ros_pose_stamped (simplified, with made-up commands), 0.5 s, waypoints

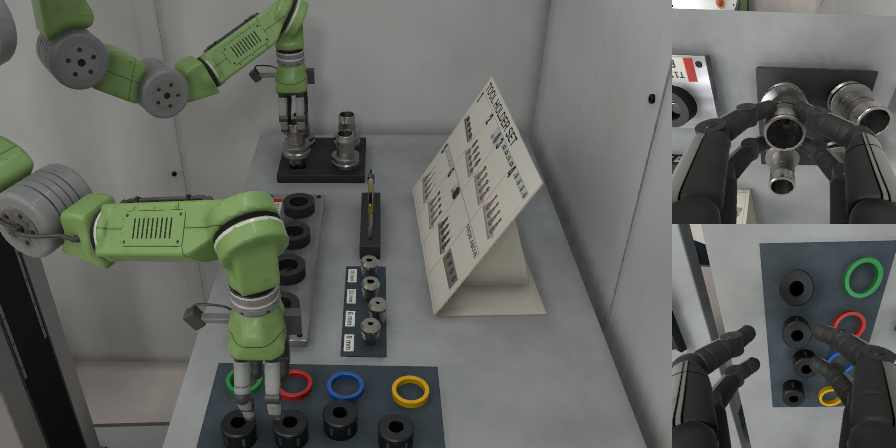R 431 -353 121, 0 0 -100, 6 100 0, 52, tips 18 -34 147, 18 34 147, -18 34 147, -18 -34 147. L 440 434 121, 0 0 -100, 6 100 0, 14, tips 19 15 146, 18 -15 146, -18 -16 146, -18 17 146. Base. Camera 532 -1004 812, 0 83 -55, 100 -1 -3
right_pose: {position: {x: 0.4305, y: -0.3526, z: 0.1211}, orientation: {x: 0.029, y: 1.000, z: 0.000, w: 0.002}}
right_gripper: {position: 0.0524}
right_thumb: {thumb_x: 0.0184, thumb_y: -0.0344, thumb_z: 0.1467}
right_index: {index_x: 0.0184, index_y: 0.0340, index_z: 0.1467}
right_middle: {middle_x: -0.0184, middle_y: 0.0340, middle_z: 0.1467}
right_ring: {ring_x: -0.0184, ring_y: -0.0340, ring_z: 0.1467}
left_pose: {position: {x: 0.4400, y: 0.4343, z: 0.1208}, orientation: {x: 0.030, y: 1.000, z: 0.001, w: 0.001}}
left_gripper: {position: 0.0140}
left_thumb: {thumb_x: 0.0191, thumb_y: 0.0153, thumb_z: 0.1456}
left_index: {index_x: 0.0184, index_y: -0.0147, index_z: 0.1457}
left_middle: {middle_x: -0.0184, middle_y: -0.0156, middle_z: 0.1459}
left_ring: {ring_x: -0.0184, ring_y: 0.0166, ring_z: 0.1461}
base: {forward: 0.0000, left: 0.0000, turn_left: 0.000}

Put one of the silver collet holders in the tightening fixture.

right_pose: {position: {x: 0.4306, y: -0.3543, z: 0.1205}, orientation: {x: 0.027, y: 1.000, z: 0.000, w: 0.002}}
right_gripper: {position: 0.0528}
right_thumb: {thumb_x: 0.0184, thumb_y: -0.0347, thumb_z: 0.1464}
right_index: {index_x: 0.0184, index_y: 0.0344, index_z: 0.1469}
right_middle: {middle_x: -0.0184, middle_y: 0.0344, middle_z: 0.1469}
right_ring: {ring_x: -0.0184, ring_y: -0.0344, ring_z: 0.1470}
left_pose: {position: {x: 0.4548, y: 0.3476, z: 0.1517}, orientation: {x: 0.030, y: 1.000, z: -0.003, w: 0.001}}
left_gripper: {position: 0.0000}
left_thumb: {thumb_x: 0.0181, thumb_y: 0.0025, thumb_z: 0.1401}
left_index: {index_x: 0.0184, index_y: 0.0052, index_z: 0.1364}
left_middle: {middle_x: -0.0184, middle_y: 0.0049, middle_z: 0.1364}
left_ring: {ring_x: -0.0184, ring_y: -0.0048, ring_z: 0.1361}
base: {forward: -0.0003, left: 0.0003, turn_left: 0.000}
